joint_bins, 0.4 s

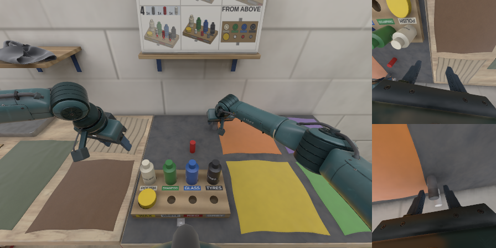R joints 72 15 -80 46 -125 51 -146, 723 -145 888, 57 5 -82, -9 100 0, 46. L joints 109 57 -112 120 80 -66 50, 459 213 1004, 33 -9 -94, 26 97 0, 62. Torso joints 426. Base. Head 0 39. Camera 115 0 1365, 78 0 -63, 0 -100 0

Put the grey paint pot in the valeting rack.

128 126 128 124 129 126 126 15 128 128 128 128 128 128 128 143 128 128 128 128 128 128
